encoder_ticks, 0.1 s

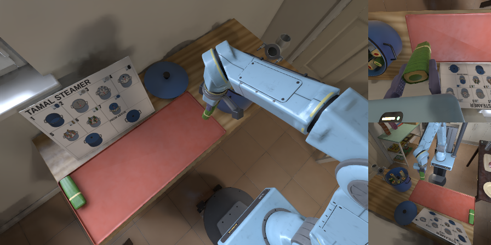R joints 0 27 -4 87 -24 84 -40, 571 -29 1148, -9 -2 -100, -20 98 0, 42. Torso joints 580. Base. Camera 457 237 1655, 23 -30 -93, -65 -76 8
2046,2353,2002,3041,1774,3007,1598,42,580,0,0,2048

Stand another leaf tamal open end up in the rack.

2090,2379,1973,2972,1745,3097,1570,33,580,0,0,2048
